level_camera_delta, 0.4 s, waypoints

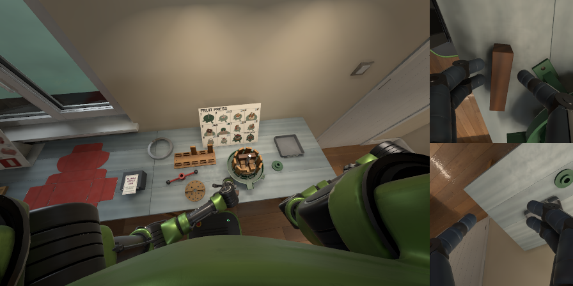R 647 638 212, 7 98 16, -93 0 38, 65, tips 0 -42 145, 12 41 147, -12 40 147. L 71 895 200, 0 100 2, 13 -2 99, 42, tips 0 30 145, 12 -30 147, -12 -28 147. Base. Head -6 59. Camera 950, 0 86 51, 100 0 0

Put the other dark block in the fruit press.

R500500500500500500501t500500501i500500500m500500500 L500510500500501500484t500492500i500508500m500510499 B500500500
